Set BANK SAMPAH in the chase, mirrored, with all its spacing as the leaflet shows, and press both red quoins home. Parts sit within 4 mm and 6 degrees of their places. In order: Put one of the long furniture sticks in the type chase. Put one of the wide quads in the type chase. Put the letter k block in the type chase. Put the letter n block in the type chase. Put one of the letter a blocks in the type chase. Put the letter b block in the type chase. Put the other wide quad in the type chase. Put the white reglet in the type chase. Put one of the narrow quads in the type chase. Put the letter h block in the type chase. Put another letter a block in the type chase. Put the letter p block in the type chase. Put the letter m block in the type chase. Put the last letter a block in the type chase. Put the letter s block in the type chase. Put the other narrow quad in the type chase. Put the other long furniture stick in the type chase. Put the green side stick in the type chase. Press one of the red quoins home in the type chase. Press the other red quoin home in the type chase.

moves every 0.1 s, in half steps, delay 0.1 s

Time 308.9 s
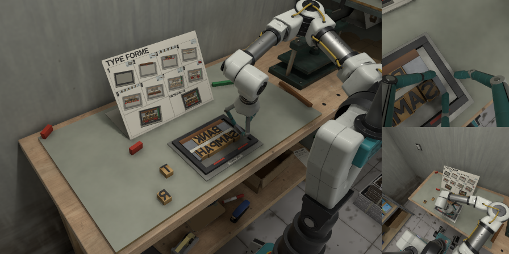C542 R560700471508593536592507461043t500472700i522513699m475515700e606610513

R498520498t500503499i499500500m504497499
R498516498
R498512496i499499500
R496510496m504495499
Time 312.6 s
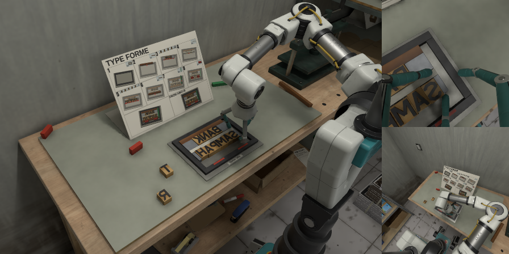C542 R558703470507593536592508461058t500464700i530517699m470518699e605613513

R546440541494482503500i500500501m500499500
R565464558491476505500t500501500i499500500m501499500e649490540
R580486572489472505500i500499500
R585494576489470507500i500499500
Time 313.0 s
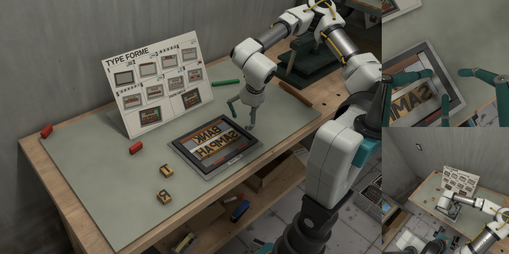C542 R564693476502594533595509469057t500465700i530517700m470517699e620608517

R585496576489468505500i501500500
R585498576489468505500t500501500i499500500
R583498576489468505500i499500500
R583498578489468505500
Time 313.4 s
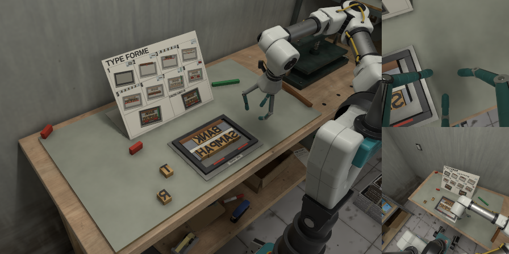C542 R578692489493596526598511486056t500466700i530517699m471517699e653613522

R583496578490468503500
R583496578490468503500t500501500
R583498578490468503500m501499500
R583498578488468503500i499499500
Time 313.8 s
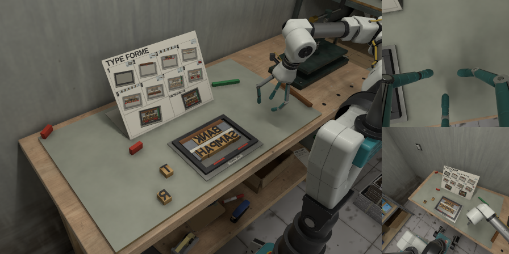C542 R591692502487597518599513503055t500467700i529517699m471517699e684623515

R583498578488468501500
R581496578488470501500i499500500m501500500
R581498578488470499500
R581498576490470499500t500501500i499500500
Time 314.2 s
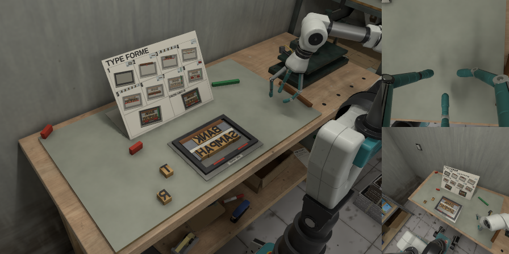C542 R605692515483598508597515520053t500467700i528516699m471516699e704630503

R581500578490470499500
R581502578490472499500
R579510580492476499500
R575516577494480499500
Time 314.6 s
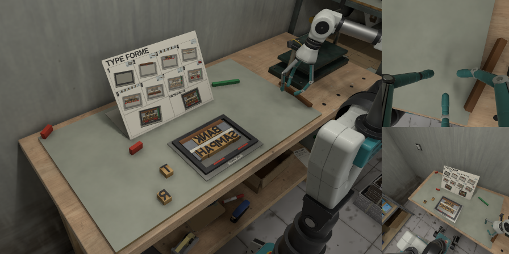C542 R619693528482598498592517535052t500468700i527516699m472516699e712634497

R566524570
R555524559
R540522544
R529516531
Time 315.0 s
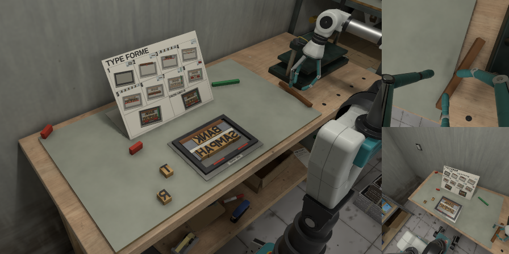C542 R630696540483598493589519542052t500468700i527516699m472516699e714634494

R516508518
hold
R502500500
R500498496500500500500
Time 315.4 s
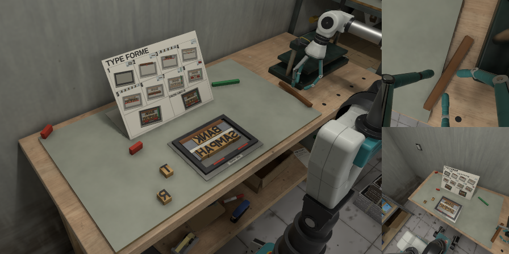C542 R634699545483598494589518542052t500468700i527516699m472516699e715635494

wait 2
R500506498
R500516498
R500530498498500500500
R502538496
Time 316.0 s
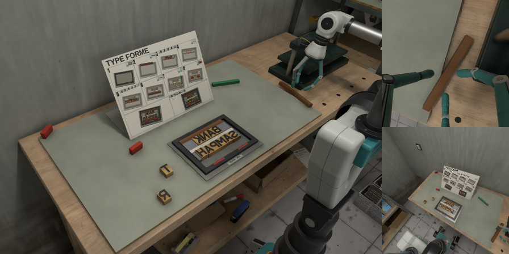C542 R634700545483598493589518542052t500468700i527516699m472516699e715635494

R500540496
R502536496
R500528498
R500520498500500500500
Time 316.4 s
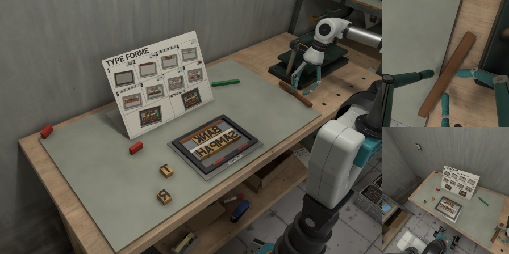C542 R635707545483598492589519542052t500468700i527516699m472516699e715635494

R498512498
hold
hold
hold
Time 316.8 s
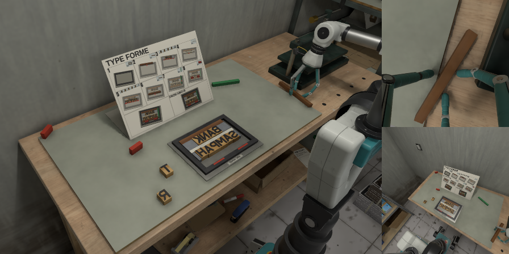C542 R635710545483598492589519542052t500468700i527516699m472516699e715635494

Rt500503500i498498500m502499500
Rt500509500i493496500m507496500
Rt500512500i490494500m510494500
Rt500511500i490494500m510494500
Rt500506500i496497500m504498500
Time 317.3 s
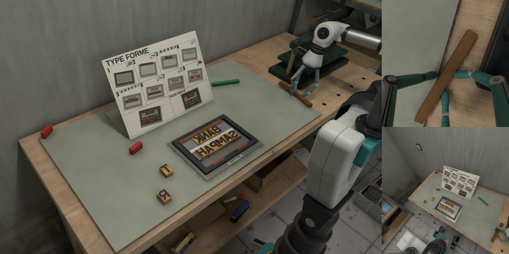C542 R635710545483598492589519542035t500477700i521512700m479512699e715635494

Rt500501500i501500500m504497500
Rt500505498i495496498m504496498
Rt500510497i489493496m509493497
Ri489493496m509494496
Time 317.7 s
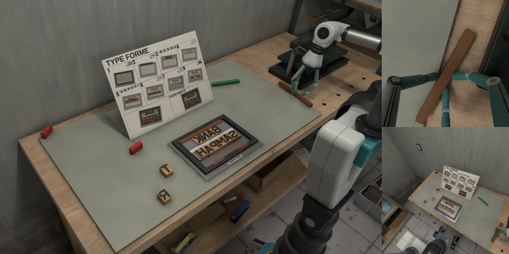C542 R635710545483598492589519542026t500480700i517510699m484510699e715635494

Rt500510497i494494498
Ri500494500m502494499
Ri501493500m500494500
Ri496494498m503495499
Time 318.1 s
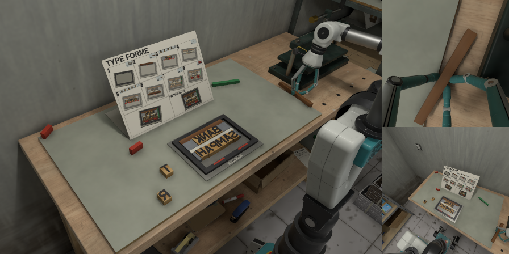C542 R635710545483598492589519542018t500481700i510510698m490510697e715635494

hold
hold
hold
hold
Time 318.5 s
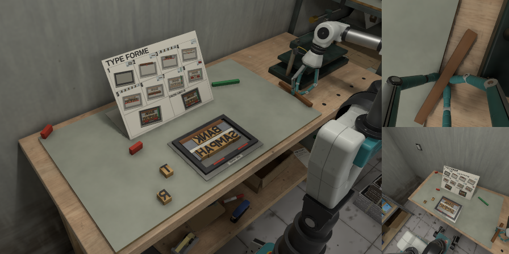C542 R635710545483598492589519542018t500481700i509510698m490510698e715635494

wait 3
R500492496
R500490496i498494498m503494498
R500486498
R500484498
R500484498
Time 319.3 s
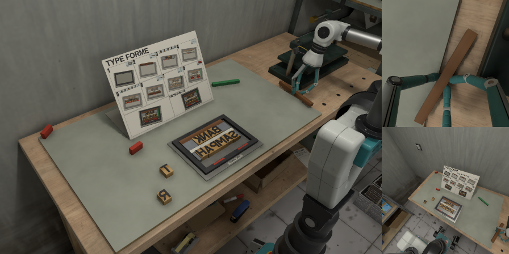C542 R635709545483598492589519542018t500481700i509510697m490510698e715635494

R498482496
R497472494
R493458489
R486440479
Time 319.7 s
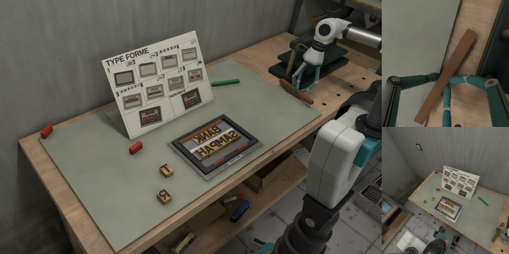C542 R635706545483598492589519542018t500481700i509510697m490510698e715635494

R475428466
R457438446
R442458432
R435478424
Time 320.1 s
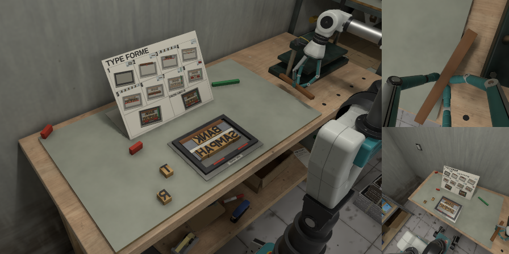C542 R630696539483598493589519542018t500481700i509510697m490510698e714634494

R433488419
R433492419500504500500
R433494419500508502500
R431494419500516502500
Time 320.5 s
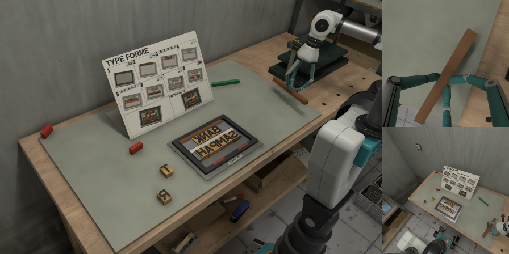C542 R619694526483598493589518541018t500481700i509510697m490510698e712634497

R431494419500522502500
R429496417500528502500
R429498417500534502500
R429498417502538502500e459486530
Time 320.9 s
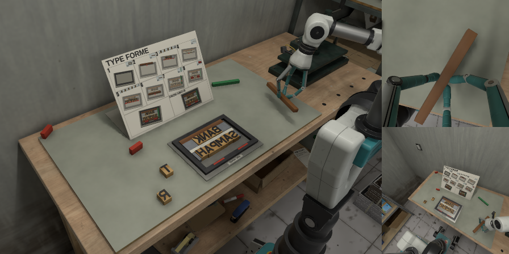C542 R607693513482598496594519529018t500481700i509510697m490510698e707633501

R429498417502540502500
R429496417502540504500
R430500415502542504500
R429498417502542504500
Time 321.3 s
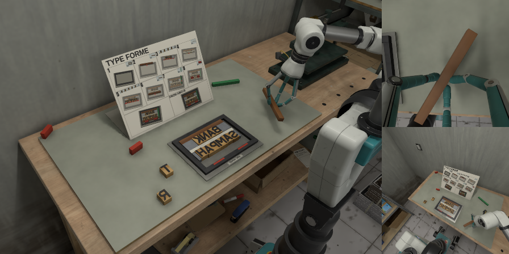C542 R595694500480598501598520508018t500481700i509510697m490510698e697631508

R429496417502542502500
R429496417502542502500
R429496417502542502500
R429496417502542502500
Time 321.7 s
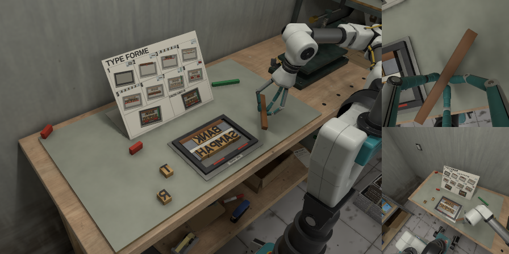C542 R583694487480598507596521484018t500481700i509510697m490510697e680630517

R427496417502542500500
R427498417502542500500
R427500417504542500500
R429498417504542500500
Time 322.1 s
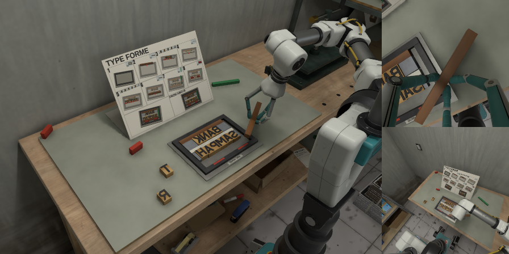C542 R571694474482597513590522462018t500481700i509510697m490509697e653628523

R429498417504540500500
R429496419502542500500
R429498419502542500500
R429498419502542502500
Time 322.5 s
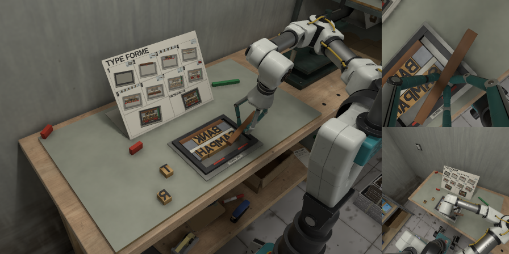C542 R559693462486597519579522442018t500481700i509510697m490509697e623626521

R431500421504538500500
R438510432504530500500
R447518443502520500500
R462524458
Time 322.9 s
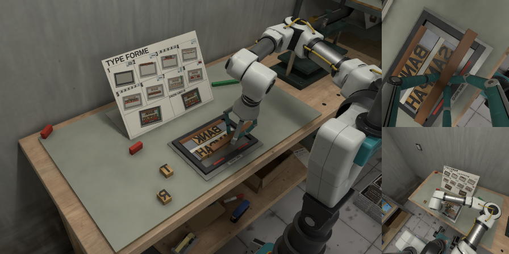C542 R548694450491597523565524428018t500481700i509510697m490509697e599625512

R475524471500504502500
R487516485
R495508491
hold
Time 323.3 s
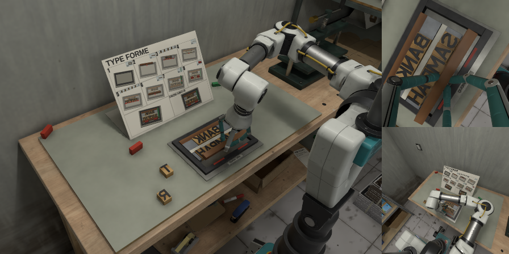C542 R543698446491597524563524426018t500481700i509510697m490509697e591627508

hold
hold
R498500496504500498500e494490495
R499504494506500497500e485480489
R499510492511500493500e476470480
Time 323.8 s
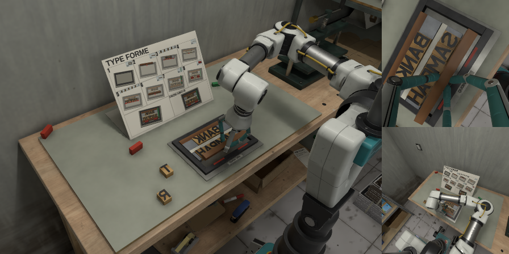C542 R543699445491597524563524426018t500481700i509510697m490509697e591627507

R501514492513500493500
R501516494511500493500e476482480
R503518494
R500518498
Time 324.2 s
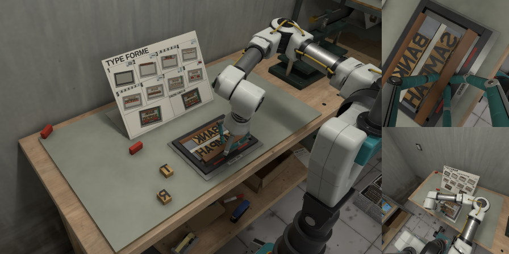C542 R544701445495595530564527428018t500481700i509510697m490509697e586623504

R498514498
R498510496
R496506496
R494504495502500500500
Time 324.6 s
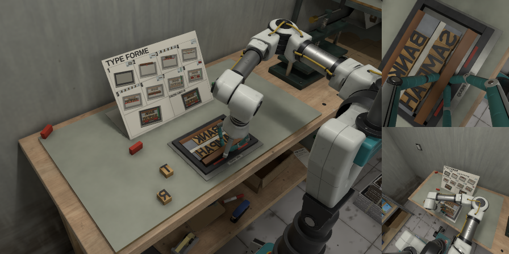C542 R543704445496595531564526428018t500481700i509510697m490509697e585624503

R493502493
hold
R493500491
hold
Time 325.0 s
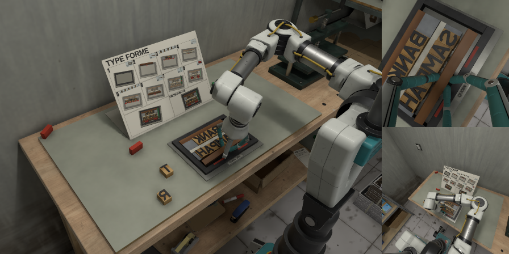C542 R543704445496595532563527428018t500481699i509510697m490510697e584624502

R493500493
hold
hold
R491500491
hold
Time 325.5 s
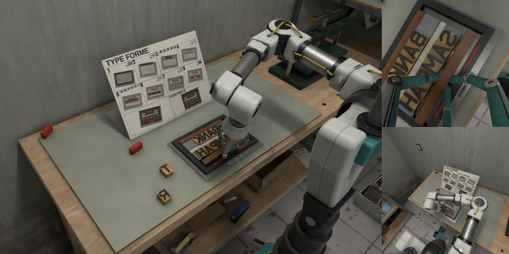C542 R543704445496595532563527428018t500482699i509510697m491510697e584624502

R489500491
hold
hold
Rt500507498i498495499m502496499
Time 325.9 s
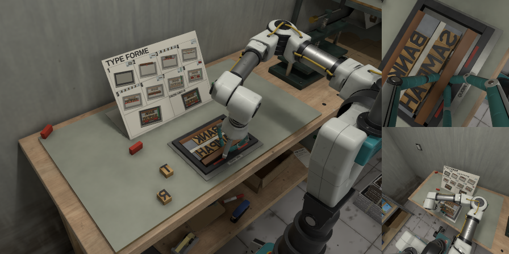C542 R543704445496595532563527427018t500482699i509510697m491510697e583624501

Rt500502500i499498500m501498500
Rt500499500i501500500m499500500
Rt500498500i501500500
Rt500497500i502500500m498500500
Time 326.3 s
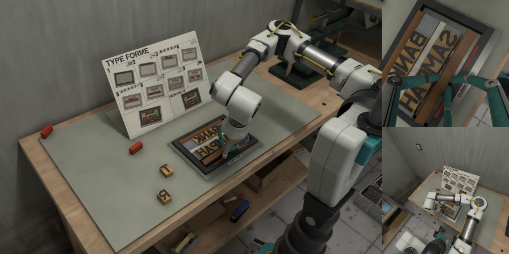C542 R543704445496595532563527427020t500481699i510511698m490511698e583624501

R489500491t500497500i503500500m497500500
Rt500493500i507502500m493502500
Rt500487501i514504501m486504501
Rt500485501i514503501m483505502
